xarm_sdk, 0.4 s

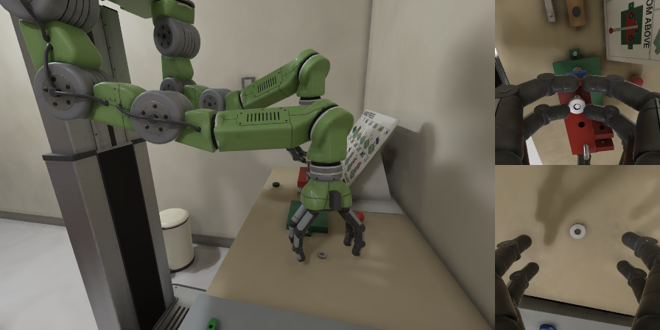R 561 -116 35, 3 -8 -100, 93 36 0, 98, tips 18 -58 147, 18 56 147, -18 56 147, -18 -56 147. L 517 123 152, 1 9 -100, 99 -15 0, 1, tips 19 11 128, 18 -6 128, -18 -15 131, -18 15 131. Base. Camera 543 -552 345, -30 91 -28, 95 29 -6
right.set_servo_cartesian([560.7, -115.8, 35.4, 180.0, 4.8, 111.3])
right.set_gripper_position(662)
right.move_thumb(18.2, -57.8, 146.6)
right.move_index(18.4, 56.4, 146.9)
right.move_middle(-18.4, 55.8, 146.7)
right.move_ring(-18.4, -56.1, 146.8)
left.set_servo_cartesian([516.9, 123.3, 151.8, -179.8, -4.9, 81.3])
left.set_gripper_position(9)
left.move_thumb(18.6, 10.8, 128.2)
left.move_index(18.4, -6.5, 127.8)
left.move_middle(-18.4, -15.1, 130.8)
left.move_ring(-18.4, 14.6, 131.4)
base.move(0.0, 0.0, 0.0)

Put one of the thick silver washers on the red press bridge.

right.set_servo_cartesian([561.2, -115.4, 31.6, 180.0, 4.8, 111.4])
right.set_gripper_position(485)
right.move_thumb(18.2, -47.2, 146.7)
right.move_index(18.4, 38.2, 139.3)
right.move_middle(-18.4, 36.8, 137.6)
right.move_ring(-18.4, -37.5, 137.6)
left.set_servo_cartesian([516.7, 123.5, 134.3, -179.8, -4.9, 81.3])
left.set_gripper_position(7)
left.move_thumb(18.6, 10.7, 128.1)
left.move_index(18.4, -6.8, 127.5)
left.move_middle(-18.4, -7.5, 126.9)
left.move_ring(-18.4, 6.7, 127.6)
